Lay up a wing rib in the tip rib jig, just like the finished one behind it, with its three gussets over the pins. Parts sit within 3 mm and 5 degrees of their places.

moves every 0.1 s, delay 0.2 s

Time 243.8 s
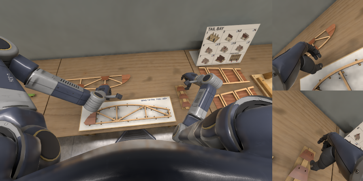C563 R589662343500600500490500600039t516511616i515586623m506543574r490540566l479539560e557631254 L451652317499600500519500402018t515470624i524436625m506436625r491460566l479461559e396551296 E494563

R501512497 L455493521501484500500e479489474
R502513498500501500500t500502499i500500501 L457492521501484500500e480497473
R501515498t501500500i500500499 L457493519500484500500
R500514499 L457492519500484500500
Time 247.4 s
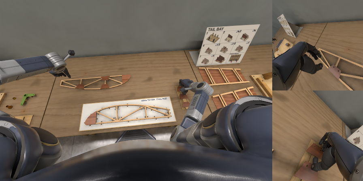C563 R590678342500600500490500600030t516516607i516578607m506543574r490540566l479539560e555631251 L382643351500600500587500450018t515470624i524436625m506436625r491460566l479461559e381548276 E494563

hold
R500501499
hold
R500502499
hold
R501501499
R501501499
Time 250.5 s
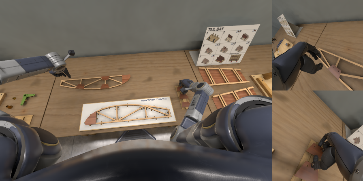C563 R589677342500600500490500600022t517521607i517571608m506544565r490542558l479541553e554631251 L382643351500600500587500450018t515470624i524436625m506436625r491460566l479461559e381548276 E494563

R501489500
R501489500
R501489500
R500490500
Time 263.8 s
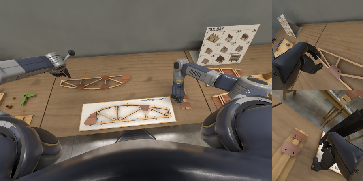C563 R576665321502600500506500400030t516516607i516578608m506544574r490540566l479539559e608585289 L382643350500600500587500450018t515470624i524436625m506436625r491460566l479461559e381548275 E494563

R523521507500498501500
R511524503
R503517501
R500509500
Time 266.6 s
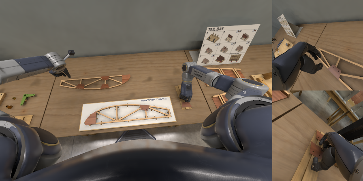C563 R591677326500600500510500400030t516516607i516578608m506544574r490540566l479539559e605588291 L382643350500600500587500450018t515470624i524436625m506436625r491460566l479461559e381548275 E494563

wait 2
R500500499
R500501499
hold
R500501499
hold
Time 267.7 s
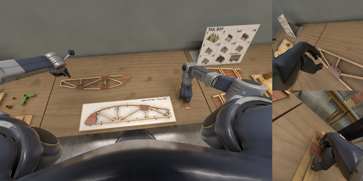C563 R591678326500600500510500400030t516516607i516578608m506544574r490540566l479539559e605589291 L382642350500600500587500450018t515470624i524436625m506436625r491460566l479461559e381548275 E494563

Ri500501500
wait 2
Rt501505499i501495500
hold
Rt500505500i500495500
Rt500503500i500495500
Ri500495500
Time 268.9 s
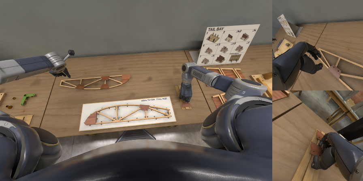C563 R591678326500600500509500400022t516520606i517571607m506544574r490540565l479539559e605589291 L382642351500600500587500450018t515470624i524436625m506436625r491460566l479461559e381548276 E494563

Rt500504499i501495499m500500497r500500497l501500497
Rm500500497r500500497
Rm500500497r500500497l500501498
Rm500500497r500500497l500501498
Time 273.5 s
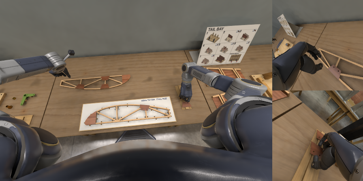C563 R591678326500600500510500400022t517521607i517571608m506545564r490542557l479541552e605589291 L382643350500600500587500450018t515470624i524436625m506436625r491460566l479461559e381548275 E494563

R500492499
R500491499
R500491499
R501490499
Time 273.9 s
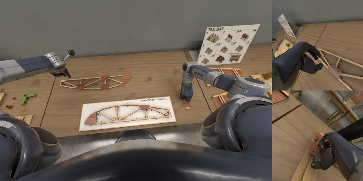C563 R591675325500600500510500400022t517521607i517571608m506545564r490542557l479541552e606586291 L382643350500600500587500450018t515470624i524436625m506436625r491460566l479461559e381548275 E494563

R501489499
R500489500
R500489500
R500493499
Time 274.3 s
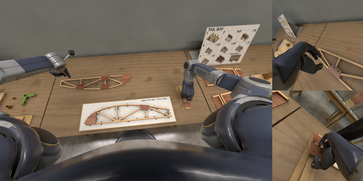C563 R591671326500600500510500400022t517521607i517571608m506545564r490542557l479541552e608584290 L382643350500600500587500450018t515470624i524436625m506436625r491460566l479461559e381548276 E494563

hold
hold
R496497498
R490495497
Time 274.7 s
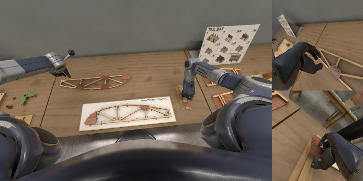C563 R591669326500600500510500400022t517521607i517571608m506545564r490542557l479541552e608584290 L382643350500600500587500450018t515470624i524436625m506436625r491460566l479461559e381548276 E494563

R481490494e500496503
R471486491
R463487487
R458490483
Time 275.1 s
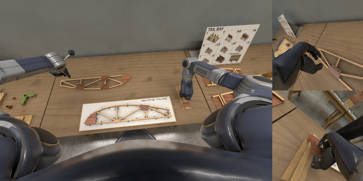C563 R583665323500600500510500400022t517521607i517571608m506545564r490542557l479541552e609582290 L382643350500600500587500450018t515470624i524436625m506436625r491460566l479461559e381548275 E494563

R457494482e492506507
R458498484
R457500485499500500500
R456501484
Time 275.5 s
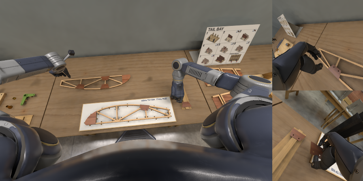C563 R564662317500600501510500400022t517521607i517571608m506545564r490542557l479541552e606585292 L382643351500600500587500450018t515470624i524436625m506436625r491460566l479461559e381548276 E494563

R457501483e482511513
R457501482
R456502481500501500500
R456502481
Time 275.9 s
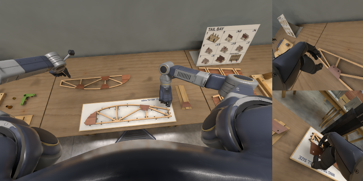C563 R544663310501600500510500400022t517521607i517571608m506545564r490542557l479541552e598590297 L382642350500600500587500450018t515470624i524436625m506436625r491460566l479461559e381547275 E494563

R457501482e473510514
R457500484
R457499485
R456500484
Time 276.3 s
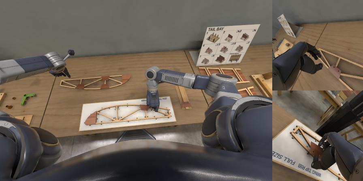C563 R525663302501600500509499400022t517521607i517571608m506545564r490542557l479541552e586596303 L382643351500600500587500450018t515470624i524436625m506436625r491460566l479461559e381548276 E494563

R456501483e464507512
R456500482500500500500
R457499484
R458499484
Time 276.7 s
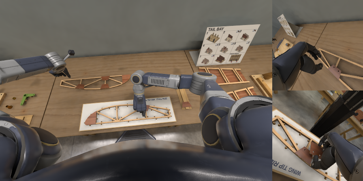C563 R505664295502600499509499400022t517521607i517571608m506545564r490542557l479541552e571599308 L382643350500600500587500450018t515470624i524436625m506436625r491460566l479461559e381548275 E494563

R457500484e460501506
R456500483
R457500483
R459501484499500500500e458497499
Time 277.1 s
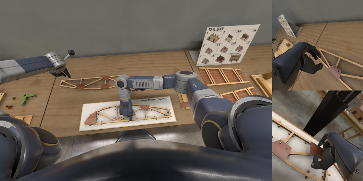C563 R485664288502600499509499400022t517521607i517571608m506545564r490542557l479541552e552600310 L382643350500600500587500450018t515470624i524436625m506436625r491460566l479461559e381548275 E494563

R465507487
R473512490
R486514493
R496512497
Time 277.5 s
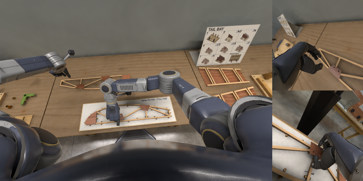C563 R470667283503600498509498400022t517521607i517571608m506545564r490542557l479541552e536600309 L382643350500600500587500451018t515470624i524436625m506436625r491460566l479461559e382547276 E494563

hold
R502501500
hold
R501500499
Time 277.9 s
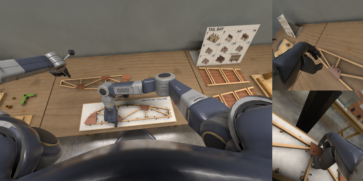C563 R468670282502600498509498400022t517521607i517571608m506545564r490542557l479541552e534601307 L382642351500600500587500450018t515470624i524436625m506436625r491460566l479461559e382547276 E494563

hold
hold
hold
hold
hold
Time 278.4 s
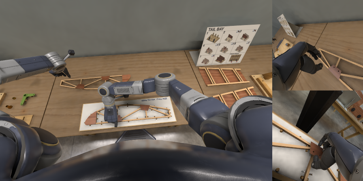C563 R468670282502600498509498400022t517521607i517571608m506545564r490542557l479541552e534601307 L382643351500600500587500450018t515470624i524436625m506436625r491460566l479461559e382547276 E494563

R502499499
hold
R502500499
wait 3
R501500500
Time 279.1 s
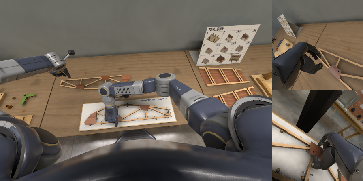C563 R469670282502600498509498400022t517521607i517571608m506545564r490542557l479541552e535601307 L382643351500600500587500450018t515470624i524436625m506436625r491460566l479461559e382547276 E494563

R500501500501500499500
R500501499501500498500
R501501499501500497500
R501501499
R501502499500500499500
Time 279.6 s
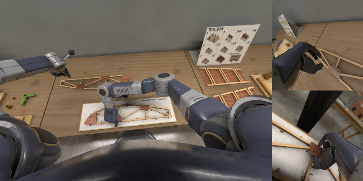C563 R468671282505600499509499400022t517521607i517571608m506545564r490542557l479541552e533601307 L382643351500600500587500450018t515470624i524436625m506436625r491460566l479461559e382547276 E494563

R501502499500500499500
R501501499
R501501499
hold
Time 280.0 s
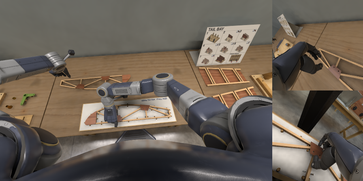C563 R468672282507600499509499400022t517521607i517571608m506545564r490542557l479541552e531601307 L382643351500600500587500450018t515470624i524436625m506436625r491460566l479461559e382547276 E494563

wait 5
R501500499
R501502499
R501502499
hold
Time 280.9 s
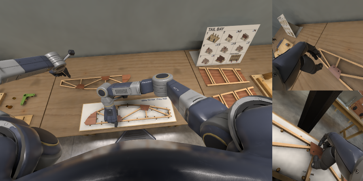C563 R468672282507600499509499400022t517521607i517571608m506545564r490542557l479541552e531601306 L382643351500600500587500450018t515470624i524436625m506436625r491460566l479461559e382547276 E494563

R501500500
hold
hold
hold
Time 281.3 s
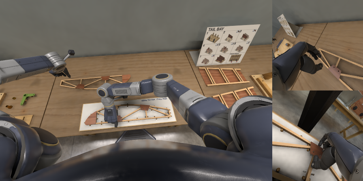C563 R468673283507600499509499400022t517521607i517571608m506545564r490542557l479541552e531601306 L382643351500600500587500450018t515470624i524436625m506436625r491460566l479461559e382547276 E494563

Rt500501500i500497499
Rt499500500i500499500
Rt500498500i500502500
Rt499497500i500503500
Rt499494501i499507500m500500502r500499501l500500501
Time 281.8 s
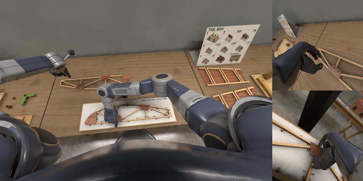C563 R468673283507600499509499400022t516521607i517571608m506545564r490542557l479541552e531601306 L382643351500600500587500450018t515470624i524436625m506436625r491460566l479461559e382547276 E494563

Rt499496500m500499505r500500502
Rt500498500m500500506r500498506l500498505
Rm500500506
Rm500499505r500500504l500500503
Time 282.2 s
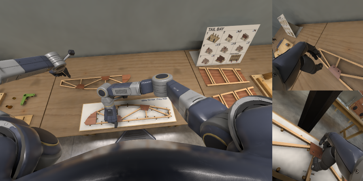C563 R468673283507600499509499400030t516516607i516578608m506544569r490541560l478540554e531601306 L382643351500600500587500450018t515470624i524436625m506436625r491460566l479461559e382547276 E494563

Rm500499503r500500502l501500502
Rr500500502
Rm500500501r500500502l500500502
hold
R501497499r500500501l500500501
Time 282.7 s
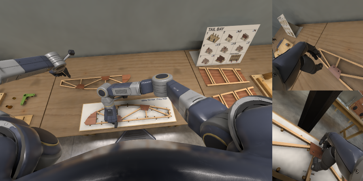C563 R468673283507600499509499400030t516516607i516578608m506543574r490540565l479539559e531601306 L382643351500600500587500450018t515470624i524436625m506436625r491460566l479461559e382547276 E494563

R502492499
R505484500e505493507
R510475502
R522478504
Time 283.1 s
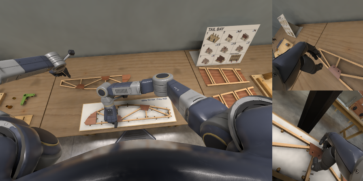C563 R469669283507600500509499400030t516516607i516578608m506543574r490540566l479539560e533600308 L382643351500600500587500450018t515470624i524436625m506436625r491460566l479461559e382547276 E494563

R537489506499500501500
R547497507e547504503
R551499509
R551499509500500500500
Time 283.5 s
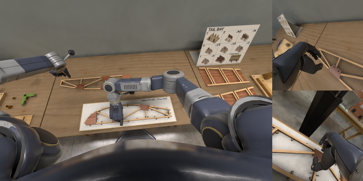C563 R483663286505600499509499400030t516516607i516578608m506543574r490540566l479539560e549600310 L382643351500600500587500450018t515470624i524436625m506436625r491460566l479461559e382548276 E494563

R550500508e547499494
R549500509500500500500
R549499510
R549500510500499500500e541492489
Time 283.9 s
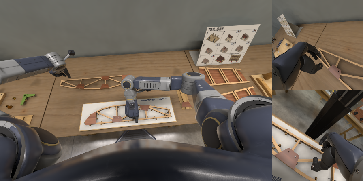C563 R505663290504600499508499400030t516516607i516578608m506543574r490540566l479539560e570601307 L382643350500600500587500450018t515470624i524436625m506436625r491460566l479461559e381548275 E494563

R548501510500499501500
R548502510
R550501510e536487484
R550500509500500500500
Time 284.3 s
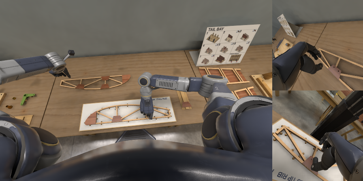C563 R526664295503600499509499400030t516516607i516578608m506543574r490540566l479539560e589597300 L382643350500600500587500450018t515470624i524436625m506436625r491460566l479461559e381548275 E494563

R549499509
R550499510500500500500
R551500510e526482482
R550501511500500500500
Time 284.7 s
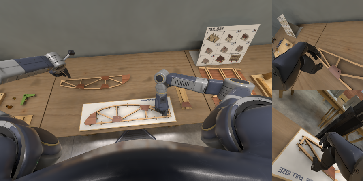C563 R548664299502600499509499400030t516516607i516578608m506543574r490540566l479539560e603591291 L382643351500600500587500450018t515470624i524436625m506436625r491460566l479461559e381548276 E494563

R548500512
R548499511500500501500
R549500510e515484486
R548502510
